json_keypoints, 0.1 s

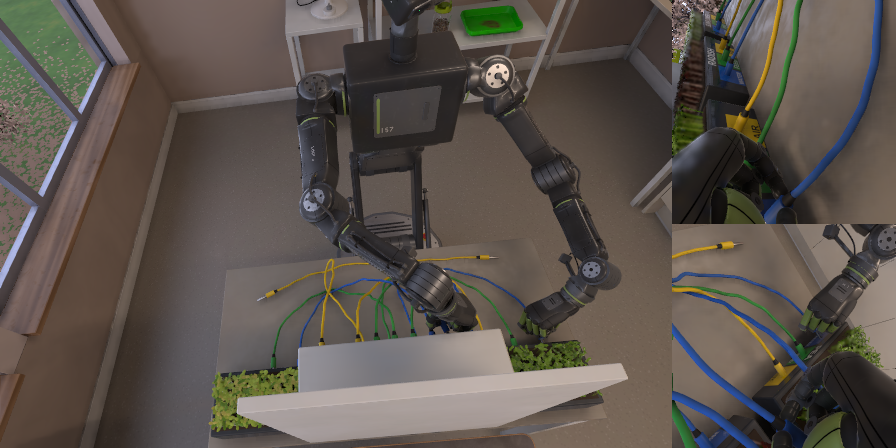R 594 5 204, 23 -22 -95, -23 93 -27, 1, tips 18 35 106, 19 57 108, 7 45 63, -10 43 56, -22 41 51. L 587 277 28, 45 0 -89, 1 100 1, 2, tips 18 -34 106, 19 -57 108, 7 -45 63, -10 -43 56, -22 -42 51. Base. Camera 848 -168 1035, -56 -4 -83, 7 99 -10
{"right": {"points": [566.4, 30.9, 318.0, 596.5, -5.2, 207.0, 591.5, 14.7, 201.3], "thumb": [17.7, 34.9, 105.5], "index": [18.6, 57.2, 107.7], "middle": [6.7, 45.3, 62.5], "ring": [-10.1, 43.4, 55.6], "little": [-21.8, 41.4, 50.7]}, "left": {"points": [532.8, 276.6, 134.6, 587.2, 287.4, 27.6, 586.9, 265.7, 27.4], "thumb": [17.8, -34.2, 106.3], "index": [18.8, -56.9, 108.3], "middle": [6.7, -44.9, 62.5], "ring": [-10.1, -43.3, 55.8], "little": [-22.0, -41.9, 50.5]}, "base": [0.0, 0.0, 0.000]}

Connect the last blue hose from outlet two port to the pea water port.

{"right": {"points": [562.6, 24.4, 320.4, 597.2, -1.7, 208.0, 593.1, 17.5, 204.1], "thumb": [19.6, 50.6, 96.8], "index": [22.4, 40.1, 94.8], "middle": [6.8, 44.4, 63.0], "ring": [-10.2, 43.7, 55.3], "little": [-21.1, 40.6, 51.3]}, "left": {"points": [526.2, 277.3, 130.8, 593.3, 286.5, 31.2, 593.0, 266.5, 31.2], "thumb": [19.0, -50.7, 97.6], "index": [22.4, -38.8, 95.1], "middle": [6.7, -45.0, 62.4], "ring": [-10.2, -43.5, 55.7], "little": [-21.5, -41.4, 50.9]}, "base": [0.1, -0.1, 0.000]}
